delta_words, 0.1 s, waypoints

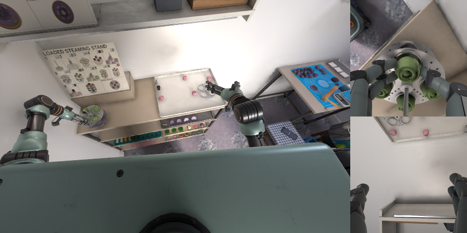R 238 459 404, -7 42 90, -100 0 -7, 126, tips 0 -75 146, 12 74 147, -12 74 147. L -607 695 316, 9 99 13, -83 0 55, 33, tips 0 25 145, 12 -26 146, -12 -24 146. Base. Camera 1658, 0 90 44, 100 0 0

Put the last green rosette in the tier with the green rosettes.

R near 1 tipaway 0t500500500i500500500m500500500 L up 1 near 1 close 14t500500500i500500500m500500500 B500500500
